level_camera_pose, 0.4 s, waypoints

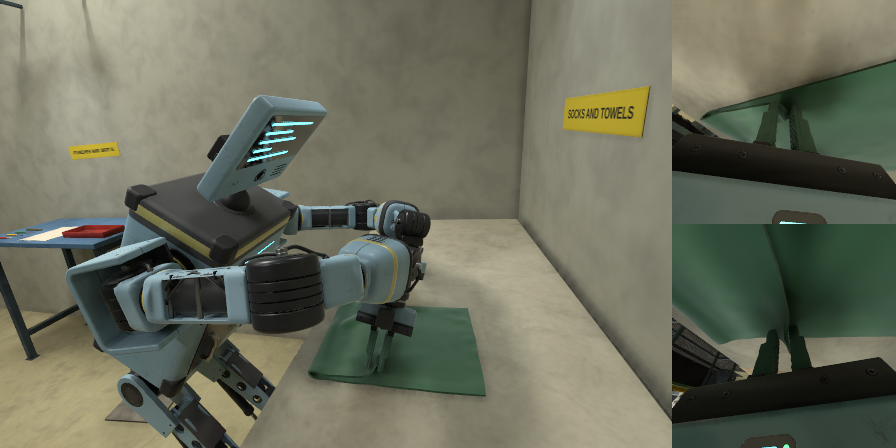R 35 457 566, -33 88 -33, 93 25 -27, 15. L 115 456 805, -30 94 -17, 63 6 -78, 16. Base. Camera 1326, -3 28 96, 100 9 0
R509614391467588467593525473015 L529614451470594483563506422016 B500500500

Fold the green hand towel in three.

R518611389467588467593524473022 L538611449470594483562506422022
